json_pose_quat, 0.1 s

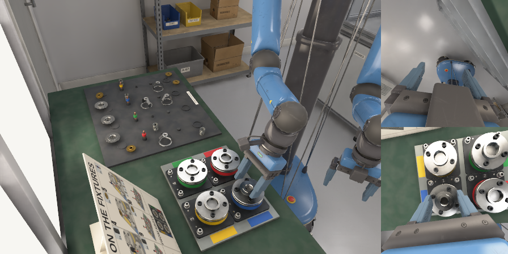R 637 -4 80, 32 -20 -93, -54 -84 0, 60. L 477 241 46, 0 0 -100, 0 -100 0, 94. Base. Camera 1133 81 704, -66 -36 -66, -49 87 2
{"right": {"position": [0.637, -0.004, 0.080], "rotation": [0.054, 0.942, -0.275, 0.183], "gripper": 0.060}, "left": {"position": [0.477, 0.241, 0.046], "rotation": [0.000, 1.000, 0.000, 0.000], "gripper": 0.094}, "base": [0.000, 0.000, 0.000]}

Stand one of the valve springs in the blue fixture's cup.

{"right": {"position": [0.629, -0.033, 0.094], "gripper": 0.032}, "left": {"position": [0.477, 0.240, 0.046]}}
